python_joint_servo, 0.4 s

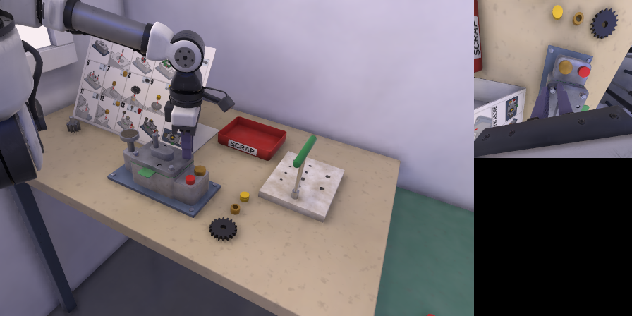R joints -65 103 99 127 84 75 3, 621 19 100, -1 1 -100, -89 -45 0, 16. Torso joints 676. Base. Camera 124 -335 517, 74 34 -58, 46 -88 7
arm.servo_j([-1.134, 1.804, 1.728, 2.220, 1.472, 1.315, 0.048])
arm.gripper.move(0.016)
torso.move(0.676)
base.move(0.000, 0.000, 0.000)

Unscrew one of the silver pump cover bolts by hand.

arm.servo_j([-1.135, 1.791, 1.721, 2.223, 1.484, 1.330, 0.491])
